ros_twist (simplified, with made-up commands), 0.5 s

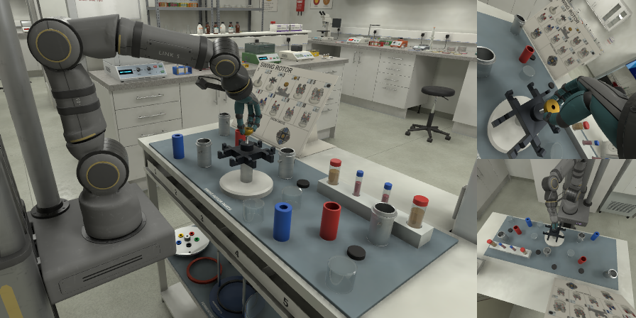R 408 -60 182, 0 -1 -100, 94 34 0, 24, tips 13 21 104, 18 58 105, 3 58 105. Base. Camera -64 -711 462, 51 75 -42, 83 -56 1

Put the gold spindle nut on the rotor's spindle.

twist: {linear: {x: 0.001, y: 0.003, z: -0.019}, angular: {x: 0.00, y: 0.00, z: 0.00}}
gripper: {position: 0.010}
thumb: {thumb_x: 0.000, thumb_y: 0.000, thumb_z: 0.000}
index: {index_x: 0.000, index_y: 0.000, index_z: 0.000}
middle: {middle_x: 0.000, middle_y: 0.000, middle_z: 0.000}
cmd_vel: {linear: {x: 0.000, y: 0.000}, angular: {z: 0.000}}
